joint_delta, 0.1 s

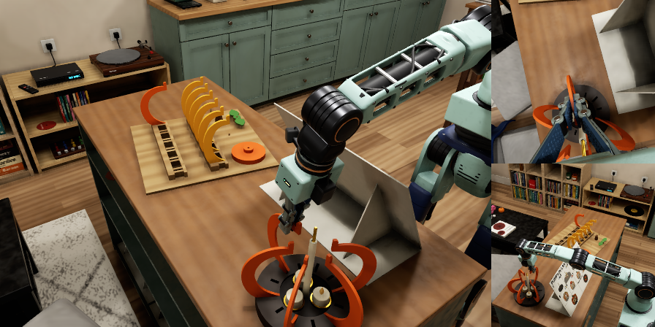R joints -11 71 -25 36 10 76 89, 723 -27 180, -1 -25 -97, -100 0 1, 5. Torso joints 458. Base. Camera 1103 383 716, -45 -68 -58, -83 56 0

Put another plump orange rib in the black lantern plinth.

R499503501504500493501495
